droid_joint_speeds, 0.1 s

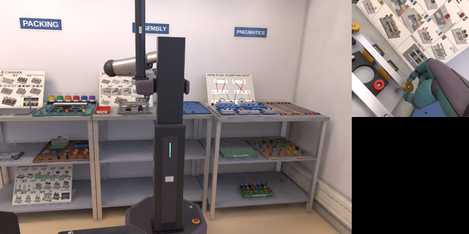R joints -69 102 -74 119 145 72 -80, 497 95 84, 0 0 -100, 95 31 0, 10, tips 13 30 123, 17 63 125, 6 45 63, -10 42 57, -22 41 51. Torso joints 836. Base. Camera -1489 189 472, 96 -15 -25, -15 -99 3

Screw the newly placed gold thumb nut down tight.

[-0.16, -0.13, 0.08, 0.02, -0.18, -0.51, 0.50, 1.00, 0.013, 0.009, -0.008, 0.000, 0.000, 0.000, 0.000, 0.000, 0.000, 0.000, 0.000, 0.000, -0.005, 0.011, -0.001, 0.000, 0.000, 0.000, 0.00]
